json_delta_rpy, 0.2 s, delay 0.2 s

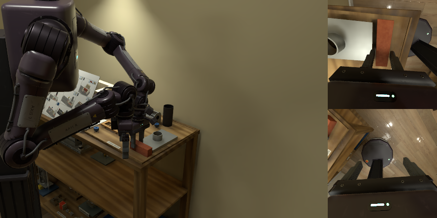R 288 -107 187, 0 0 -100, 0 -100 0, 110. L 374 147 44, 0 0 -100, -79 -62 0, 39. Base. Camera 193 -1067 776, 22 89 -41, 98 -21 6

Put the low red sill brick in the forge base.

{"left": {"position": {"x": -0.1, "y": 0.3, "z": 3.1}, "grip": 0.00}}
